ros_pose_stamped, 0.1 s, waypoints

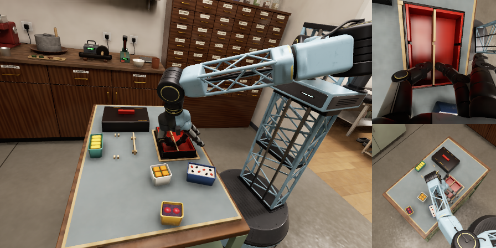R 694 26 49, -26 -22 -94, -95 21 21, 3, tips 0 -15 175, 30 101 174, 0 11 178, -30 101 174. Camera 1006 585 497, -46 -74 -49, -88 44 16
pose: {position: {x: 0.6936, y: 0.0259, z: 0.0488}, orientation: {x: 0.627, y: -0.760, z: 0.002, w: 0.171}}
gripper: {position: 0.0028}
thumb: {thumb_x: 0.0000, thumb_y: -0.0149, thumb_z: 0.1754}
index: {index_x: 0.0303, index_y: 0.1014, index_z: 0.1745}
middle: {middle_x: 0.0000, middle_y: 0.0112, middle_z: 0.1782}
ring: {ring_x: -0.0303, ring_y: 0.1014, ring_z: 0.1744}

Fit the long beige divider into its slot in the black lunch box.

pose: {position: {x: 0.6940, y: 0.0255, z: 0.0475}, orientation: {x: 0.627, y: -0.761, z: 0.005, w: 0.168}}
gripper: {position: 0.0068}
thumb: {thumb_x: 0.0000, thumb_y: -0.0178, thumb_z: 0.1755}
index: {index_x: 0.0303, index_y: 0.1046, index_z: 0.1730}
middle: {middle_x: 0.0000, middle_y: 0.0133, middle_z: 0.1780}
ring: {ring_x: -0.0303, ring_y: 0.1047, ring_z: 0.1730}
